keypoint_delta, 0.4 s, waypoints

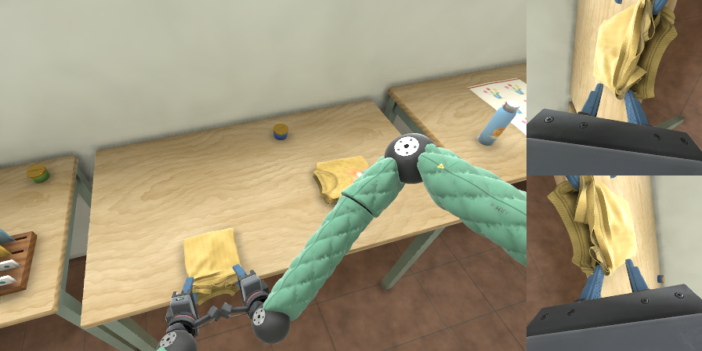R -72 868 348, -43 52 74, -15 -85 51, 40. L -202 864 310, -7 52 85, 15 85 -51, 40. Base. Camera 1725, 0 77 64, 100 0 0

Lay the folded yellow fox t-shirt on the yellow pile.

R508500454511519498504466521 L502502455514517494507463517 B500500500
